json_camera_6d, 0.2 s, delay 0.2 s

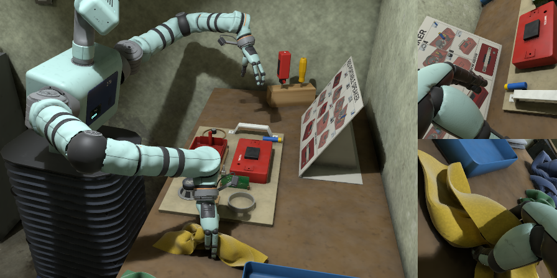R 7 264 1041, 1 86 51, 1 51 -86, 8, tips 17 36 102, 17 73 108, 3 41 107. L 151 -216 1490, 1 86 50, -54 -42 73, 81, tips 13 10 103, 18 -89 104, 3 -89 105. Base. Camera 769, -1 -86 -50
{"right": {"position": [0.007, 0.264, 1.041], "rotation": [1.000, -0.019, 0.005, 0.014, 0.505, -0.863], "gripper": 0.008, "thumb": [0.017, 0.036, 0.102], "index": [0.017, 0.073, 0.108], "middle": [0.003, 0.041, 0.107]}, "left": {"position": [0.151, -0.216, 1.490], "rotation": [-0.844, 0.279, -0.457, -0.536, -0.421, 0.732], "gripper": 0.081, "thumb": [0.013, 0.010, 0.103], "index": [0.018, -0.089, 0.104], "middle": [0.003, -0.089, 0.105]}, "base": [0.000, 0.000, 0.000]}

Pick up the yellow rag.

{"right": {"position": [0.006, 0.227, 1.018], "rotation": [1.000, -0.019, 0.005, 0.014, 0.505, -0.863], "gripper": 0.000, "thumb": [0.016, 0.055, 0.091], "index": [0.017, 0.065, 0.109], "middle": [0.005, 0.028, 0.100]}, "left": {"position": [0.151, -0.216, 1.490], "rotation": [-0.844, 0.280, -0.457, -0.536, -0.420, 0.732], "gripper": 0.081, "thumb": [0.013, 0.010, 0.103], "index": [0.018, -0.089, 0.104], "middle": [0.003, -0.089, 0.105]}, "base": [0.000, 0.000, 0.000]}
